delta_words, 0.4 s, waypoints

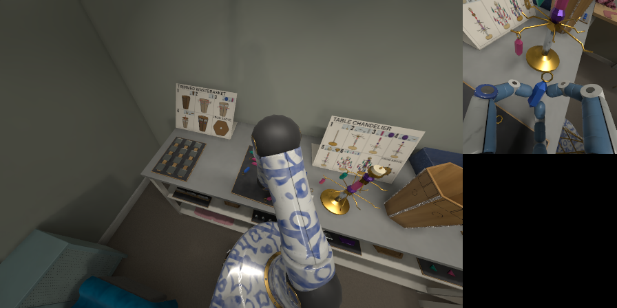R 346 684 301, 83 55 3, -12 23 -96, 24, tips 0 -22 132, 17 9 133, -17 10 132. Base. Head 20 52. Camera 1608, 0 79 61, 100 0 0

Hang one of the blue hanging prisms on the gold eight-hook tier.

R right 74 up 3 near 12 tipnear 12 ccw 10 tipright 13 close 2t500501499i500499500m501498499 B500500500
